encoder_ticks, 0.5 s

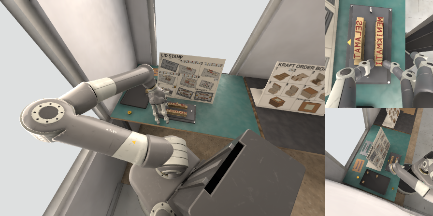R joints -47 61 -93 131 18 79 138, 309 -209 47, -37 -21 -91, -58 81 5, 22, tips 0 -24 176, 30 94 176, 0 21 178, -30 98 175. Torso joints 619. Base. Head -42 54. Camera -6 107 678, 43 -40 -81, -68 -74 0
1513,2745,986,3543,2255,2943,3623,22,0,-24,176,30,94,176,0,21,178,-30,98,175,619,0,0,2048,1565,2663

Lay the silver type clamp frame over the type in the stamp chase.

1490,2713,932,3522,2180,2987,3622,29,0,-27,176,30,123,158,0,25,178,-30,124,158,619,0,0,2048,1565,2663
